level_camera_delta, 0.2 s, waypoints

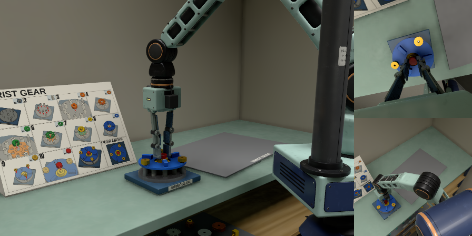R -42 292 1003, 0 100 0, 74 0 67, 24. Base. Camera 386, 0 19 98, 100 0 0

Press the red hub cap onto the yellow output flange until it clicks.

R501499500500500500490 B500500500
